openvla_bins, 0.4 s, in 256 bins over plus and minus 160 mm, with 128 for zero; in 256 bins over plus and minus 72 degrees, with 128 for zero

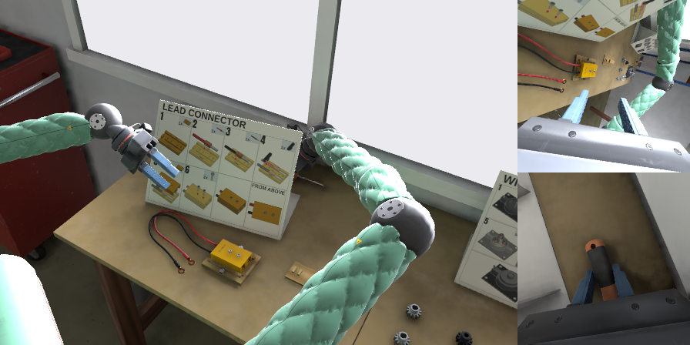R 83 -5 1511, -46 44 77, 56 -54 64, 32. L -221 14 1178, 75 66 6, 48 -48 -73, 54. Base. Camera 1858, 1 -76 -65

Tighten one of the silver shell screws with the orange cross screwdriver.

131 125 122 128 128 128 1 128 128 128 128 128 128 126 128 128 128
